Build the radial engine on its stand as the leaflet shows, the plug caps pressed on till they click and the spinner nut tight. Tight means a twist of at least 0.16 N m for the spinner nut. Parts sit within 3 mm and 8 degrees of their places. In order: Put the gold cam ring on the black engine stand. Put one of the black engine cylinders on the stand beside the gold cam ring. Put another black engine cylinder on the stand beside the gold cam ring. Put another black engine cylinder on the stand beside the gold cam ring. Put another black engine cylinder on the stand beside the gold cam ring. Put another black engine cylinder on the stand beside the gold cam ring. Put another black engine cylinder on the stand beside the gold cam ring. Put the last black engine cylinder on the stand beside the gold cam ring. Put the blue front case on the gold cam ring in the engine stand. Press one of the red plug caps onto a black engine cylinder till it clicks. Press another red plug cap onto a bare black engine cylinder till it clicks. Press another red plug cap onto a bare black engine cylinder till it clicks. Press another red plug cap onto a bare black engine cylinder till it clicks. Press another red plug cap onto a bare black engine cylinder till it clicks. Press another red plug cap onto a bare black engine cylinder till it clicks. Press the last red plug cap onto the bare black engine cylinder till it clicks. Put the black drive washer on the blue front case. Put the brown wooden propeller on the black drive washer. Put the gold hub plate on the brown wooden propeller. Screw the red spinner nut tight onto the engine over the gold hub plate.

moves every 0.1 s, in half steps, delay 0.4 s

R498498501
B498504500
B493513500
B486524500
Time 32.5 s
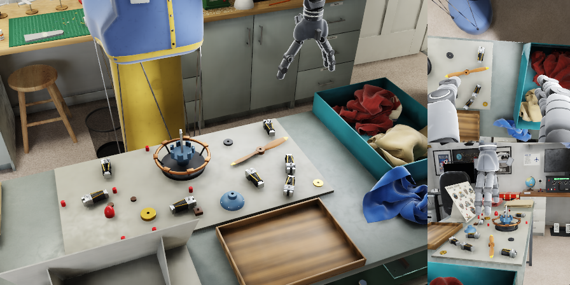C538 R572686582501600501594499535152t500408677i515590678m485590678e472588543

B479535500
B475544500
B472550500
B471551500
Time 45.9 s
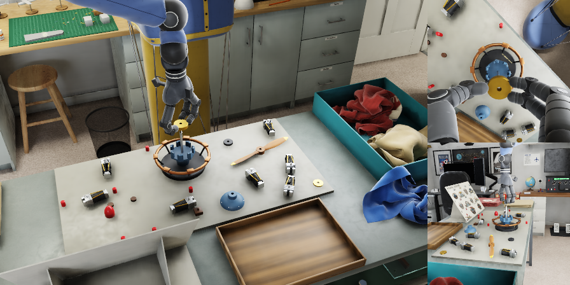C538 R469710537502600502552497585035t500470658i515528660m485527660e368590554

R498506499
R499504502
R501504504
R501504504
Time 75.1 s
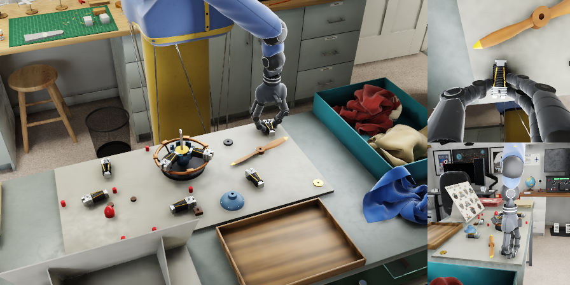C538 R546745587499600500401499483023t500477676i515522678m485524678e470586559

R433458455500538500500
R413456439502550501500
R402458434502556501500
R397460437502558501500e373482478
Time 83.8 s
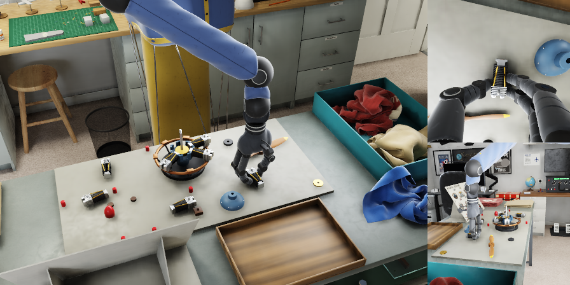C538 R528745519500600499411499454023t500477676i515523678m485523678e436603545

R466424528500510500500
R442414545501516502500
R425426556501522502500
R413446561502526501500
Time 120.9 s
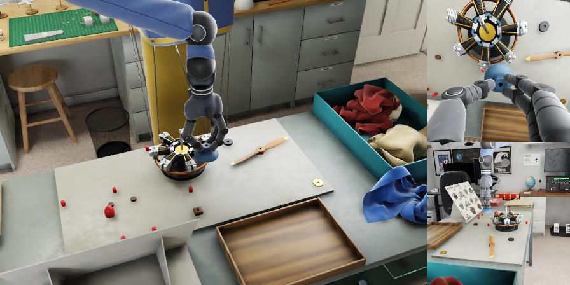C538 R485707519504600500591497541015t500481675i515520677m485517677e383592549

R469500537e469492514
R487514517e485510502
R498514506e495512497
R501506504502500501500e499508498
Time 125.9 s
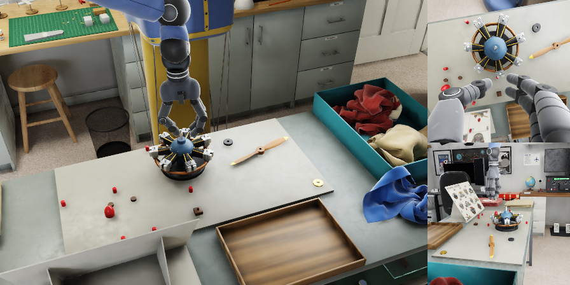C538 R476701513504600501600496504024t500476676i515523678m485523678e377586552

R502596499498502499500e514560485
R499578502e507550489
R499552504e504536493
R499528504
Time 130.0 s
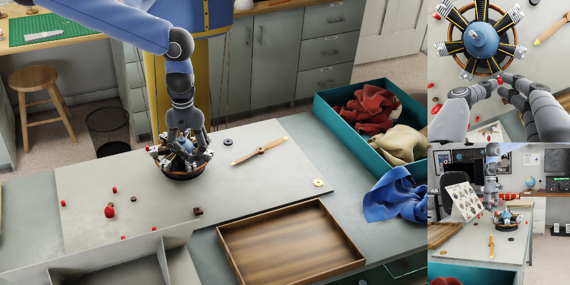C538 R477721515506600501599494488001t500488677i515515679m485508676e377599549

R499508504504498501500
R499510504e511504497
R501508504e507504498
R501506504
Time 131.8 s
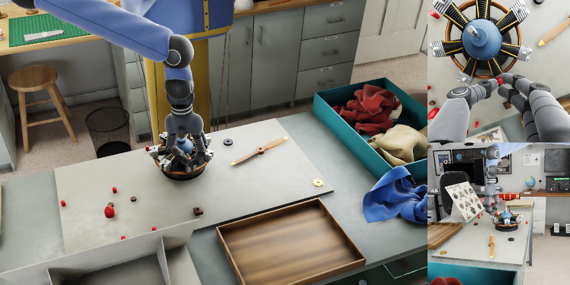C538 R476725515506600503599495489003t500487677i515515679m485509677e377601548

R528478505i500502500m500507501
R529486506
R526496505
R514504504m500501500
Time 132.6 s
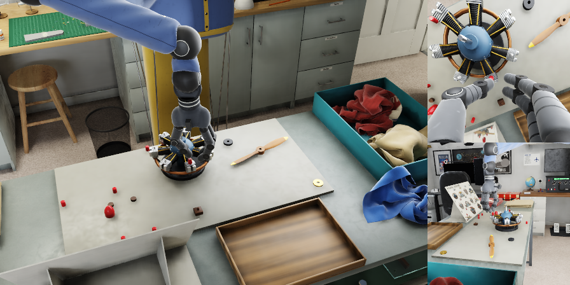C538 R482720515506600503599495489018t500479677i515520678m485519678e382599547

hold
Rt500498501
hold
R501504502
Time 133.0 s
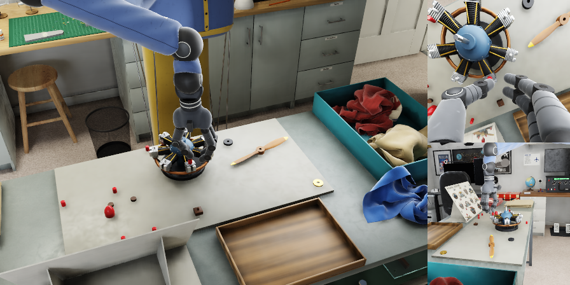C538 R482721515505600503599495489017t500480676i515520678m485519678e383599547

R495494497500496500500t500498501
R485482488500488500500t500495501i500503500m500503500
R465482462500468500500e486484507
R445490435498450499500t500498500m500503500e486486507
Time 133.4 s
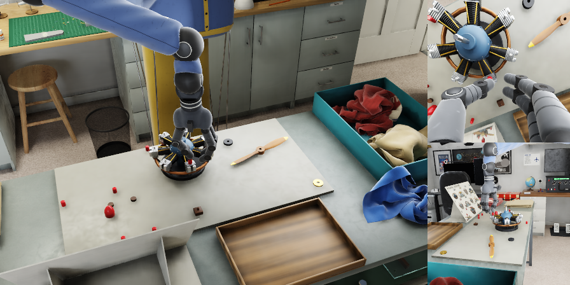C538 R482721515505600503599495489017t500480676i515520678m485519678e383599547

R432504422498442499500e491494504
R428516412498436499500e498498501
R429520410498434501500e504500499
R426522412496436501500e509504496
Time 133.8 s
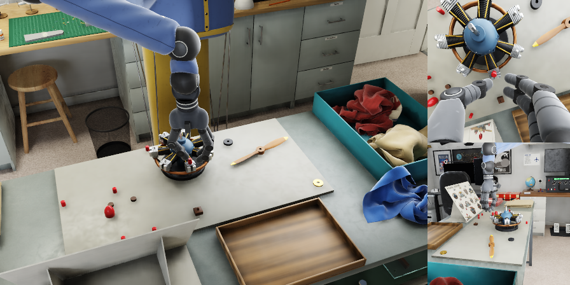C538 R476718509504600503600496506024t500475677i515522678m485521678e380596549

R424524413496436501500e509506496
R420526414496436501500e516510494
R422528415496436501500e523514492
R429526419496440499500
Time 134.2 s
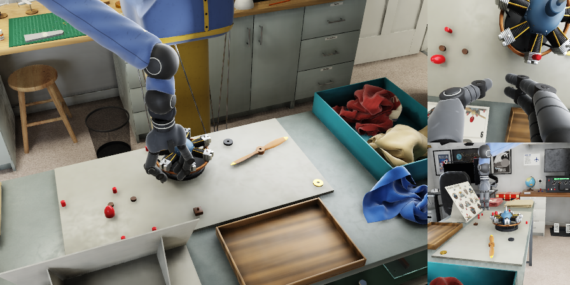C538 R460723489503600505585495552025t500476677i515523678m485523678e380595549

R438524429496448499500e518538488
R451522445496458501500e511548489
R471518469496474501500e507548489
R489514487496486501500e504538493
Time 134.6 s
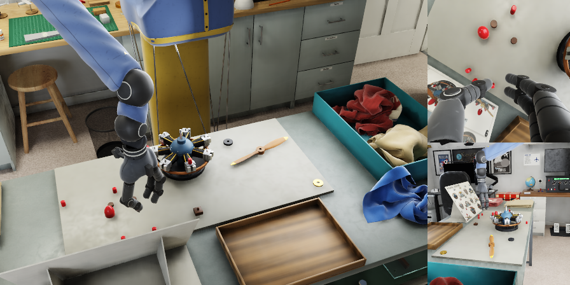C538 R443729469501600505551495586025t500476677i515523678m485523678e384596548

R499510498e506532493
R501504502e510528492
R503500503e510520494
Re507516496
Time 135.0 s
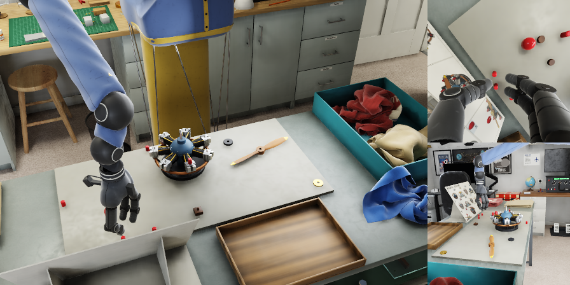C538 R434734457501600504526496597025t500476677i515523678m485523678e384604546

R501498502500500500500
hold
hold
hold
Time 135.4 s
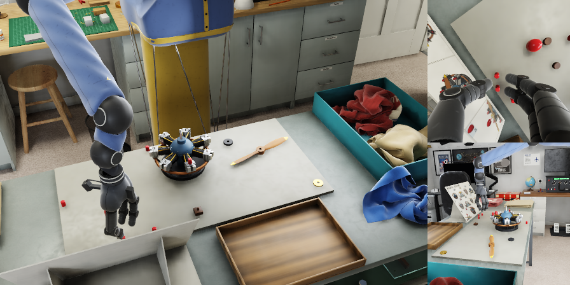C538 R434736457500600503524497597025t500476677i515523678m485523678e383606546

hold
R502516499e512536493
R506534493e517556490
R503540497e513562491
R500530500t500505500i500496500m500496500e503550495
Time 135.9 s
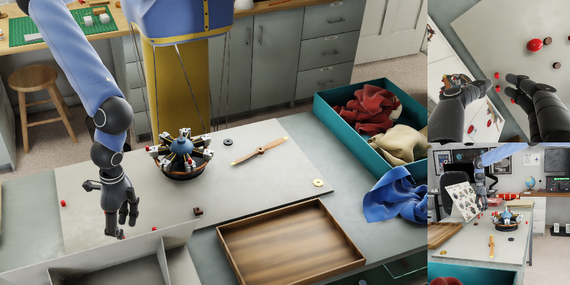C538 R434736457500600503524497597025t500476677i515523678m485523678e384607546

R499518504t500506500i500495500m500495500e503532497
R501504504t500506500i500495500m500495500e511524497
R503496503t500506500i500495500m500495500e509514496
Rt500506500i500495500m500495500e509512496
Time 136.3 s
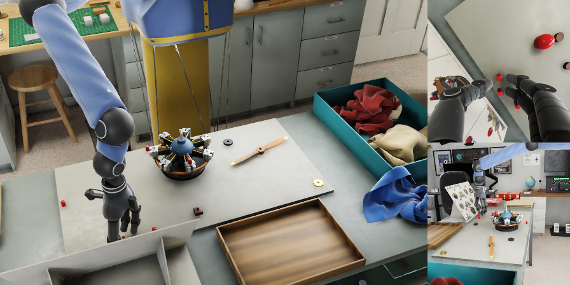C538 R434744456501600503524497597023t500477677i515522678m485522678e384616545

R501498502t500506500i500495500m500495500
Rt500506500i500495500m500495500
Rt500500499i500500499m500495500
Ri500500499m500495500
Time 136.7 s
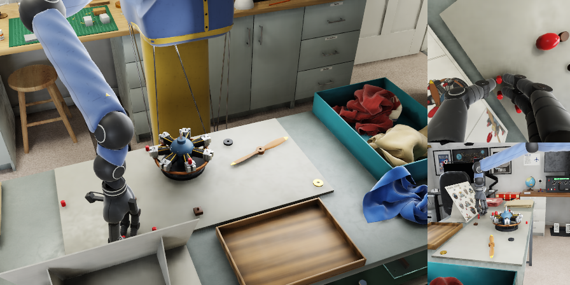C538 R434745456501600503524497597009t500485677i515516678m485516678e384618545

Rt500504499i500497499m500499500
Rt500508498i500494499m500499499
Rt500508498m500499499
Ri500493498
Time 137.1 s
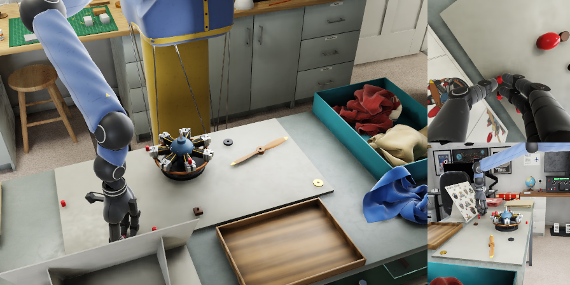C538 R434745456500600503524497597005t500486677i515516678m485510678e384618544

R501494502t500505498m500499499
R503488505
R510474523500496500500
R519460546500492500500
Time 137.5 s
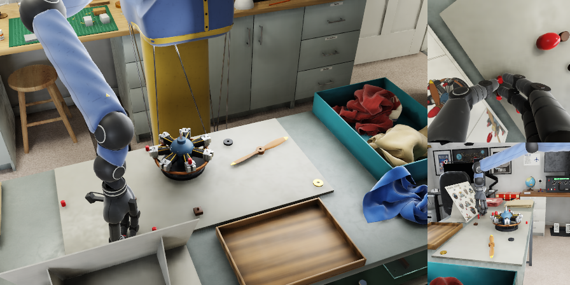C538 R434745456500600503524497597001t500489677i515516679m485509677e384618545

R531452577500488500500
R541452600502484501500e468462512
R546452608504482501500
R547452608504480501500
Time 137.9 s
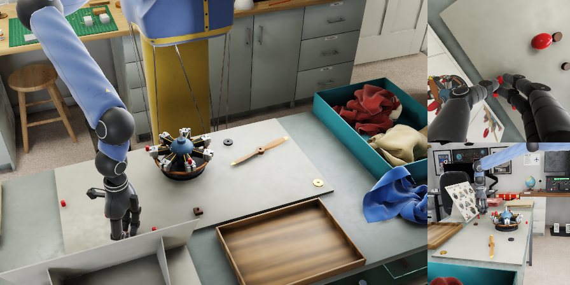C538 R436741460500600503521497598000t500489677i515516679m485508677e380614546

R547452610504480501500
R544454611506482502500
R547458610506482500500e494474507
R546462606506480502500
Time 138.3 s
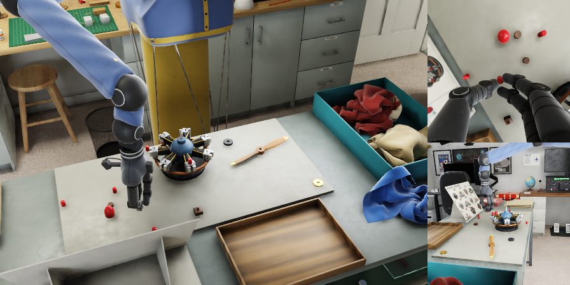C538 R446731483499600503508497600000t500489677i515516679m485508677e370605550

R540468590504484501500
R533478571504488501500
R520492547504492501500
R513502528504494499500
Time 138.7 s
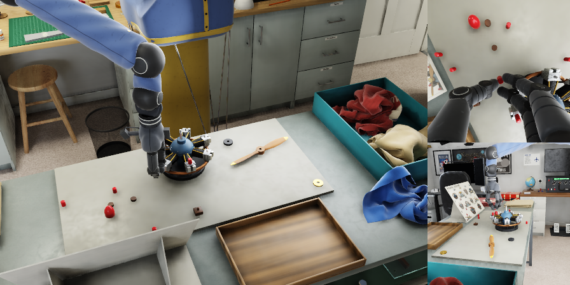C538 R455722506498600504494496600000t500489677i515516679m485508677e367598552

R507506514
R502504507
hold
hold
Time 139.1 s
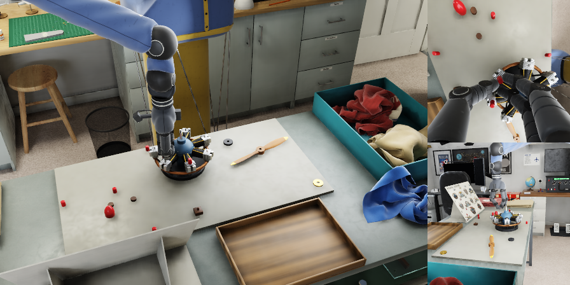C538 R460720517497600505487494599000t500489677i515516679m485508677e368597552

hold
R501502502496500501500
R502508501494500500500
R502510501t500504499i500492497
R501508502
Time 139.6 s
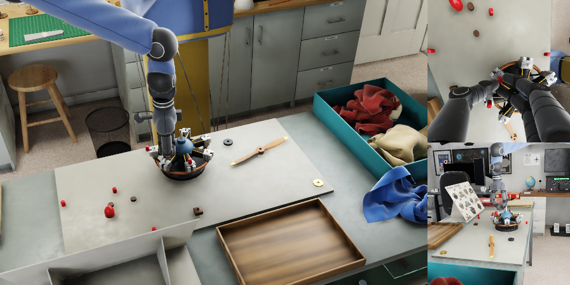C538 R460721518498600506486493599000t500489677i515516679m485508677e368598552

R501508504
R501508502
R501506502
R501502502
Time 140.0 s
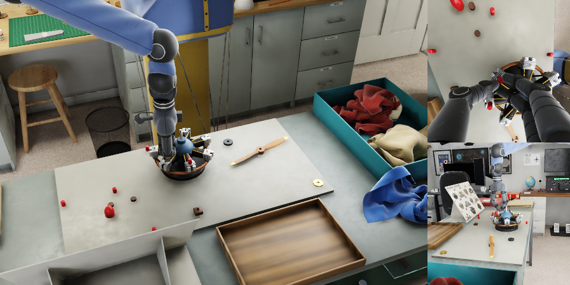C538 R460723517497600504486496599000t500489677i515516679m485508677e368599551

hold
hold
Rt500502499i500496499
R501496502t500501500i500499500
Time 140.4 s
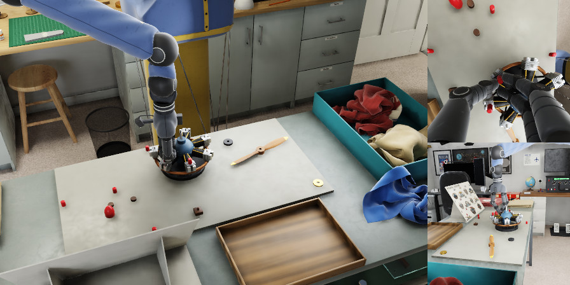C538 R460725517497600504486496599000t500489677i515515679m485508677e368600551

R501492502t500498500i500502500m500502500
R501490504t500497500i500503500m500503500
R499482504t500496499i500504499m500505500e501488502
R498476506t500491500i500507500m500508501e499484504
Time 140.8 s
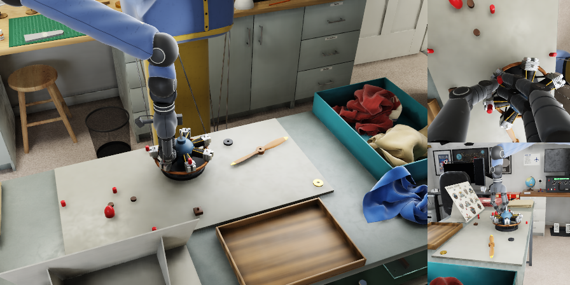C538 R460725517497600504486496599001t500488677i515515679m485508677e368600551

R494476515t500493500i500503500m500508501e486492507
R489480524t500496500i500499500m500506501
R489488526m500504501
R491496525
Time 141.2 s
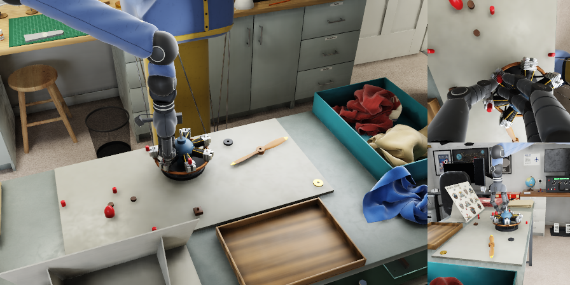C538 R460723517498600504486496599008t500484677i515519678m485511676e368597552

R498502516
R500504506
R501506502
R501506502
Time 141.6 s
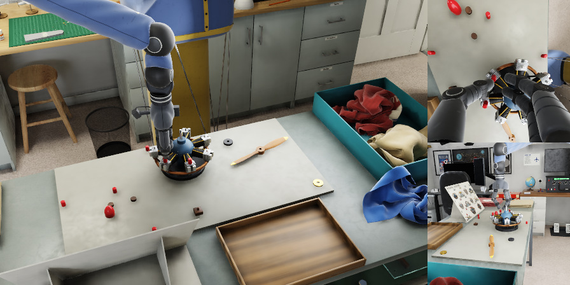C538 R458720522498600503486496599018t500479677i515520678m485519678e363597554

hold
Rt500499500
hold
hold
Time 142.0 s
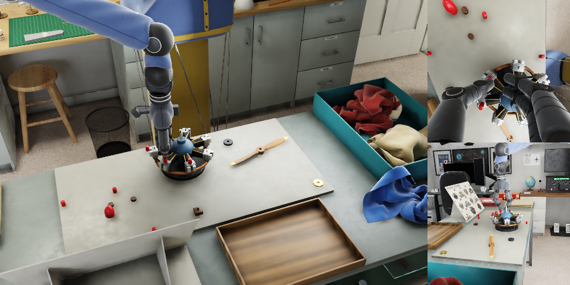C538 R458721523498600503486496599017t500480677i515519678m485519678e363597553

R483500495
R460496485500500500500t500496501i500503500m500503500
R425502470t500494501e444508522
R397512458t500497501m500503500e428512530
R386524453501500498500t500499500e423524533
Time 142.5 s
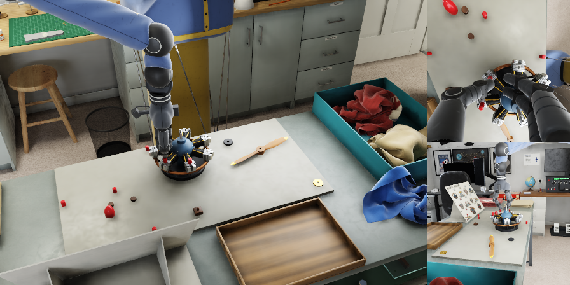C538 R457721523498600503486497599017t500480676i515519678m485519678e362598554

R392532454499500498500t500501500e432528531
R409540463e450526524
R427540470
R459534483
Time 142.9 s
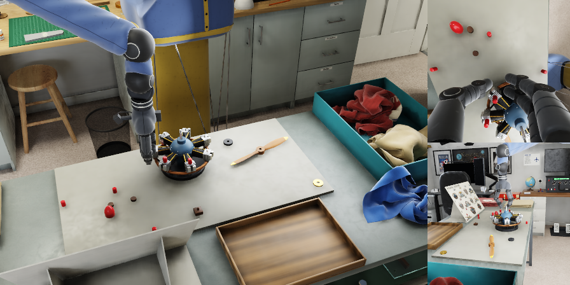C538 R439723515498600503486496599025t500475677i515522678m485522678e348600560

R485526494
R498516499
R501506502
hold
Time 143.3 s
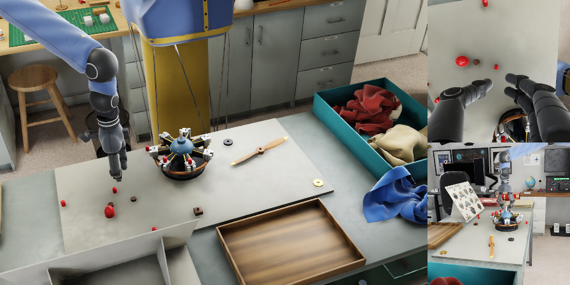C538 R420732506500600503486497599024t500476677i515522678m485523678e340605564

R501498502
hold
hold
hold
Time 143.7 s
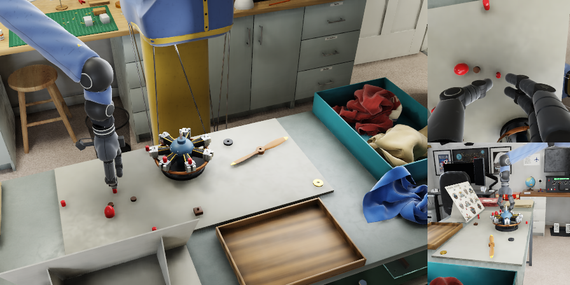C538 R419736506499600503486497599024t500476677i515522678m485523678e340607564

R503518503
R506538502
R504540501
R502530501t500505500i500495500m500496500
R499516502t500506500i500494500m500495500
